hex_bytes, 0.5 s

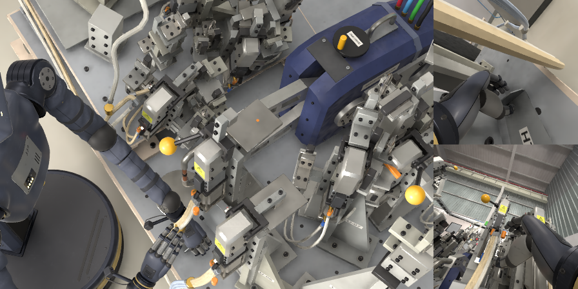R -92 1728 529, 55 7 83, 13 -99 0, 76, tips 15 1 124, 21 92 125, 4 93 125, -12 93 121, -28 94 107. L -27 2131 614, 22 98 3, -51 9 86, 35, tips 15 -22 125, 21 -72 125, 4 -72 125, -12 -73 122, -28 -75 109. Camera 2157, 2 91 42, 100 -2 0

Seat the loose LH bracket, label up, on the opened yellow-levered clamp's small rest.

7FF80080080080080035A8008008008008008008008008008008008008008008008007FF800800800800D1E80077D7FF8008787FE80086580080187E8007FE87B800
